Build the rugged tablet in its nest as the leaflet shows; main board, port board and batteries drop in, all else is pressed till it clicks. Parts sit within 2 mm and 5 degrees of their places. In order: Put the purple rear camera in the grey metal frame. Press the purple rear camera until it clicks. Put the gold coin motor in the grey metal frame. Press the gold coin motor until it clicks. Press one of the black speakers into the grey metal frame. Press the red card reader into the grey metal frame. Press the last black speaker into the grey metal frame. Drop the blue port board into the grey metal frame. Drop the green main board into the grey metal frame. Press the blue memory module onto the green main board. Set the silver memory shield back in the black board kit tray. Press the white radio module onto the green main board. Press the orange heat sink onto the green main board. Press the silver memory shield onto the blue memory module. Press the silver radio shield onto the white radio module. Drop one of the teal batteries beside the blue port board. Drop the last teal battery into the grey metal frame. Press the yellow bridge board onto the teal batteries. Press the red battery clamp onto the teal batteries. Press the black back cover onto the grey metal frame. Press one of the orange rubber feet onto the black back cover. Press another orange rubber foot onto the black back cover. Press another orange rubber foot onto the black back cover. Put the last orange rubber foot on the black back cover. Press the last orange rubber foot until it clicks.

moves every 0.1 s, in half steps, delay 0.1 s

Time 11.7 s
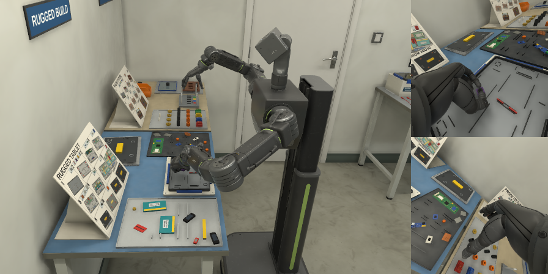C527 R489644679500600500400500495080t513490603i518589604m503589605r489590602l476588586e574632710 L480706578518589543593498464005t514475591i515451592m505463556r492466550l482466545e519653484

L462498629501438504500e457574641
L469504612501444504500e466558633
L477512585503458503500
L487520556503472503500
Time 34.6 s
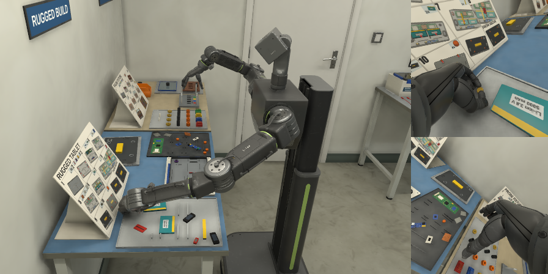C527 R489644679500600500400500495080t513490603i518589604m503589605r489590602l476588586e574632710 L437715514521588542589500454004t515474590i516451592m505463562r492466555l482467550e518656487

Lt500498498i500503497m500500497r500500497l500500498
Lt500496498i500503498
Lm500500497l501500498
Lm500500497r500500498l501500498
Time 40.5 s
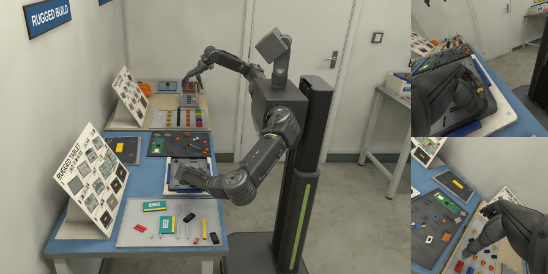C527 R489644679500600500400500495080t513490603i518589604m503589605r489590602l476588586e574631710 L508713555546587515505515401004t514473591i515451592m506464557r492465550l482466546e533657472

L502502496484500500500
L502502499482500500500
L501502502484500500500
L501502502490500501500
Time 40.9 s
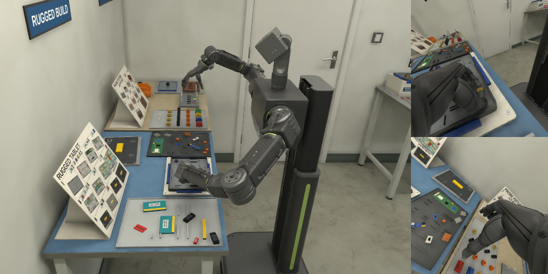C527 R489644679500600500400500495080t513490603i518589604m503589605r489590602l476588586e574631710 L508713555546588509505508400003t515472590i515450593m506464557r492465550l482466546e531656473

L503502503494500500500t500498499i501505497
Lt500499499i501505498
Lr500500501
Lt500498499
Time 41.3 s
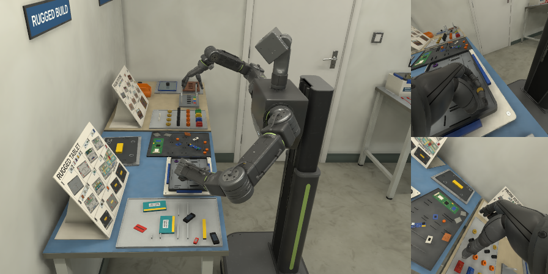C527 R489644679500600500400500495080t513490603i518589604m503589605r489590602l476588586e574631710 L508713555546588506504505400004t515473590i515451592m506464557r492465550l482466546e530656474

Li500503498
L502500499
hold
hold
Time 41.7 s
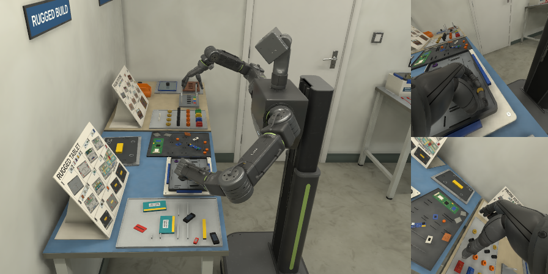C527 R489644679500600500400500495080t513490603i518589604m503589605r489590602l476588586e574631710 L508713555546588506504504400004t515474590i515451592m506464557r492465551l482466546e530656474

Lt500499500i500501500
Lt500501500i500499500
Lt500502500
Lt500503500i500497500
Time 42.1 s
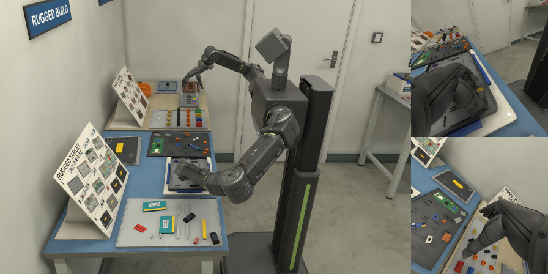C527 R489644679500600500400500495080t513490603i518589604m503589605r489590602l476588586e574631710 L508713555546588506505504400004t515474590i515451592m506464557r492465551l482466546e530656474

Lt500503500i500497500
Li499495500m500500501r500500501l500500501
Lt500499500m500500503r500501502
Lm500500504r500501503l500500501
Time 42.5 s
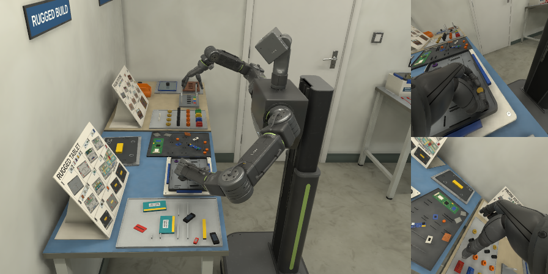C527 R489644679500600500400500495080t513490603i518589604m503589605r489590602l476588586e574631710 L508713555546588506505504400009t515477590i515447592m506464558r492465551l482466546e530656474

L502496499m500500504l500500501
L502492499r500500503l501501503
L502488499
L502488499
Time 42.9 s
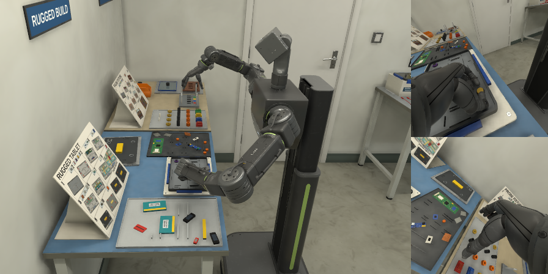C527 R489644679500600500400500495080t513490603i518589604m503589605r489590602l476588586e574631710 L508713555546588506505504400009t515475590i514445592m506464562r492466555l482467548e530655474

Ll500500501
L502494499500500503500t500498501i500503500
L502496499498500510500t500496501i501505500
L502496499496500519500t500496500i501505500
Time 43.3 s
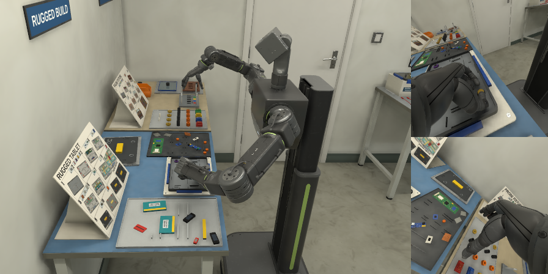C527 R489644679500600500400500495080t513490603i518589604m503589605r489590602l476588586e574631710 L508711555546589506505504400007t515475591i515446592m506464562r492466555l482467550e530655473

L502496499492500525500i501505500
L504498499492500528500i501505500
L504502499494498521500t500499500i500505500
L502506499496498514500t500498500i500505499
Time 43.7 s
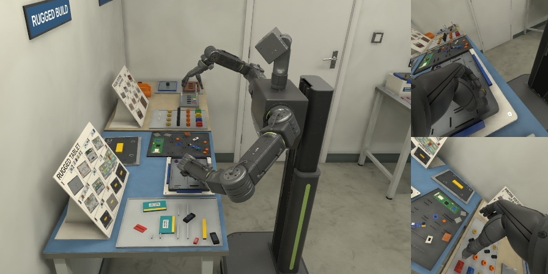C527 R489644679500600500400500495080t513490603i518589604m503589605r489590602l476588586e574631710 L507711555535594502504501400000t515471590i516453592m506464562r492466555l482467550e531653471

L502508499t500497500i500504499
L502508499t500496500
Lt500496500
L502504499t500496500i500501500
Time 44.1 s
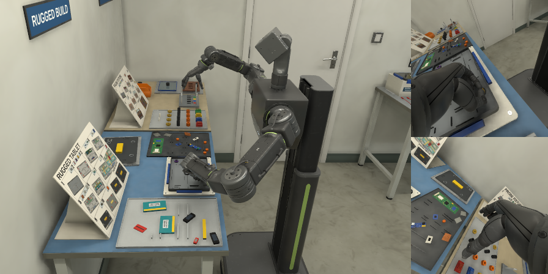C527 R489644679500600500400500495080t513490603i518589604m503589605r489590602l476588586e574631710 L507712555531595502505500400000t515468590i516457591m506464562r492466555l482467550e532653471

Lt500496500
hold
Lt500500499
Lt500497498i501505497m500500499r500500499l500500499
Lt501494496i502508495m500500497r500500497l500500498
Lt501493496
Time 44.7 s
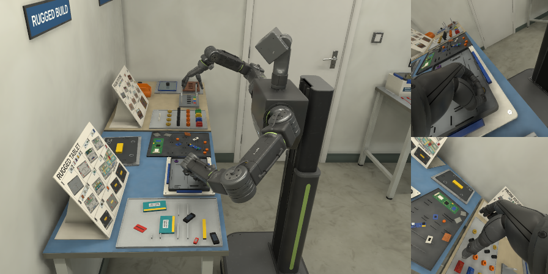C527 R489644679500600500400500495080t513490603i518589604m503589605r489590602l476588586e574631710 L507713555531595502505500400000t515467590i516457591m506464561r492466555l482467549e532653471

hold
L503500500t500495498i501504497r499500500l501500500
L503496500t500499499i500499499m500500502r500500502l500500501
L503490500t499502501i499495501r500500502
L502480499i499495501l500500502
L503466497m499500502r500500501
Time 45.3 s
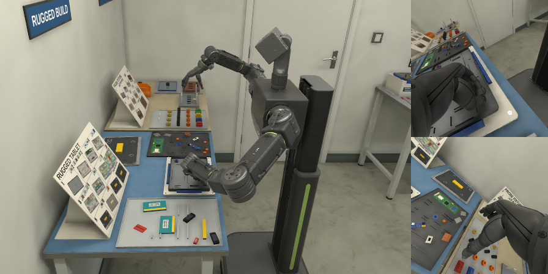C527 R489644679500600500400500495080t513490603i518589604m503589605r489590602l476588586e574631710 L507712555531595501505500400000t515467590i516455591m506464561r492466554l482467549e532653471

L503454497
L503442497t500501500e497468490
L503436497
L502440499
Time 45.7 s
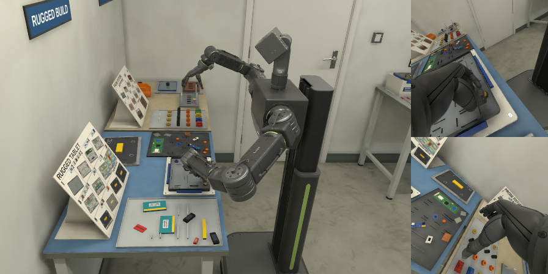C527 R489644679500600500400500495080t513490603i518589604m503589605r489590602l476588586e574631710 L507705555531595502505500400000t514469591i515452592m505464562r492466555l482467550e531649469

L502452499
L502468499
hold
hold
